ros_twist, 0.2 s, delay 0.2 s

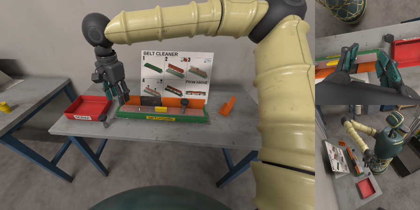R 530 116 989, 0 1 -100, 60 80 1, 57. Camera 133 -9 1284, 74 -7 -66, -10 -99 0

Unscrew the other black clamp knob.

twist: {linear: {x: 0.004, y: -0.104, z: 0.003}, angular: {x: 0.03, y: 0.03, z: -1.40}}
gripper: {position: 0.057}
